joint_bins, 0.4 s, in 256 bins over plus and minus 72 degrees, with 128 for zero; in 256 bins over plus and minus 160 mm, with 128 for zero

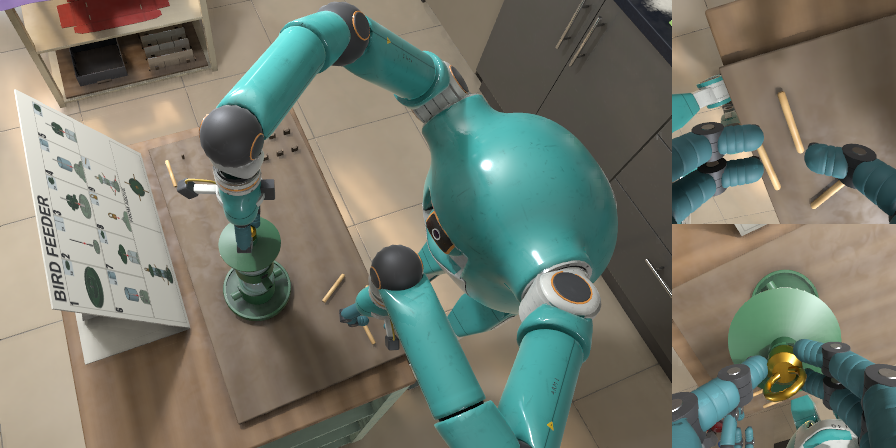R joints 162 37 -112 56 140 -100 154, 532 -33 264, 0 1 -100, -32 -95 -1, 17, tips 0 -19 146, 12 15 147, -12 16 146. L joints 125 69 -66 129 -65 94 72, 360 126 85, 0 0 -100, 95 -30 0, 24, tips 0 21 130, 12 -20 130, -12 -20 131. Torso joints 379. Base. Camera 597 357 1019, -23 -41 -88, -93 37 7

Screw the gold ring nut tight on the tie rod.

119 131 149 129 113 121 50 57 128 123 128 128 133 128 128 132 128 128 128 128 128 128 128 128 49 128 128 128 128 128 128 128 128 128 128 128 128 128
